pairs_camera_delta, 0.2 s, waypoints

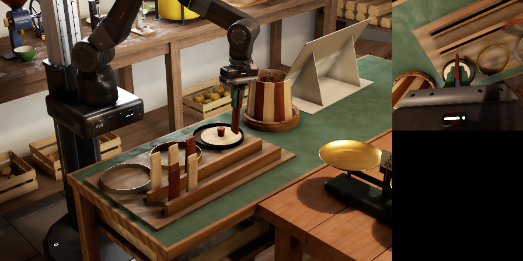R 127 -84 1836, -4 91 42, -90 14 -40, 9. Base. Camera 936, -4 -89 -45

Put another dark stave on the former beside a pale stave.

position x=+60 y=-24 z=+44 rotation rx=-1.4 ry=-37.3 rz=-19.0 grip=-9 | base forward=+0 left=+0 turn_left=+0.0
